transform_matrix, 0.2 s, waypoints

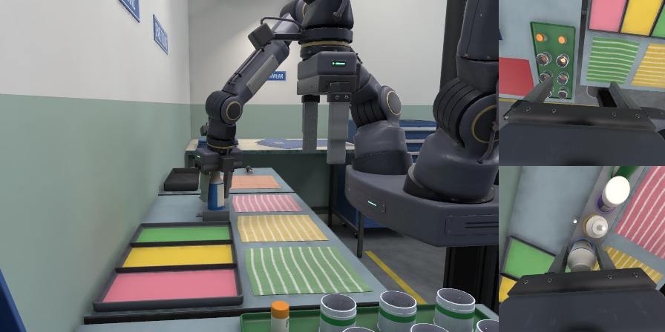R 527 -85 68, 10 -18 -98, -86 -50 0, 51. L 387 340 233, 0 0 -100, 0 -100 0, 110. Base. Camera 539 829 291, -11 -98 -16, -99 11 0
right matrix: 0.493 -0.864 0.103 0.527 -0.845 -0.504 -0.179 -0.085 0.206 0.001 -0.979 0.068; gripper: 0.051
left matrix: 1.000 0.000 -0.002 0.387 0.000 -1.000 0.000 0.340 -0.002 0.000 -1.000 0.233; gripper: 0.110
base: 0.000 0.000 0.000

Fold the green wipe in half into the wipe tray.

right matrix: 0.493 -0.864 0.103 0.526 -0.846 -0.504 -0.176 -0.084 0.204 0.000 -0.979 0.079
left matrix: 1.000 0.000 -0.001 0.386 0.000 -1.000 0.001 0.340 -0.001 -0.001 -1.000 0.233
